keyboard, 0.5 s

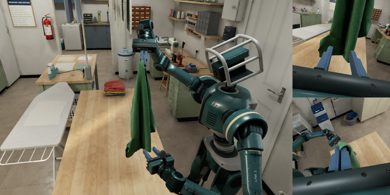R -6 274 868, -4 67 -75, -100 0 5, 2. L 32 647 716, -45 7 89, 89 6 45, 40. Base. Camera 1790, 1 46 89, 100 -2 0

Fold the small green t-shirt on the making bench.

R> x2 L> d18 r34 s51 i3 l2
